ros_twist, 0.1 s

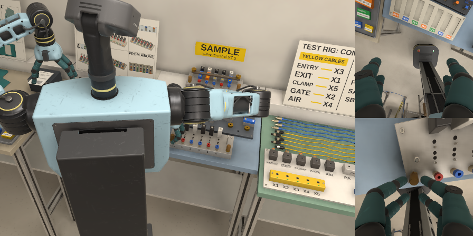R 328 -206 49, 0 0 -100, -48 -88 0, 22, tips 18 -19 131, 19 19 131, -19 17 130, -19 -16 130. L 362 204 341, 0 0 -100, 0 -100 0, 112, tips 19 66 131, 19 -66 131, -19 -66 131, -19 66 131. Base. Camera -620 -89 992, 75 -11 -66, -11 -99 4

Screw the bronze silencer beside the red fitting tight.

right_twist: {linear: {x: -0.002, y: -0.033, z: -0.004}, angular: {x: 0.00, y: 0.04, z: 1.93}}
right_gripper: {position: 0.023}
right_thumb: {thumb_x: 0.010, thumb_y: 0.005, thumb_z: 0.006}
right_index: {index_x: 0.000, index_y: 0.000, index_z: 0.000}
right_middle: {middle_x: 0.000, middle_y: 0.000, middle_z: 0.000}
right_ring: {ring_x: 0.000, ring_y: 0.000, ring_z: 0.000}
left_twist: {linear: {x: 0.000, y: 0.000, z: 0.000}, angular: {x: 0.00, y: 0.00, z: 0.00}}
left_gripper: {position: 0.112}
left_thumb: {thumb_x: 0.000, thumb_y: 0.000, thumb_z: 0.000}
left_index: {index_x: 0.000, index_y: 0.000, index_z: 0.000}
left_middle: {middle_x: 0.000, middle_y: 0.000, middle_z: 0.000}
left_ring: {ring_x: 0.000, ring_y: 0.000, ring_z: 0.000}
cmd_vel: {linear: {x: 0.000, y: 0.000}, angular: {z: 0.00}}
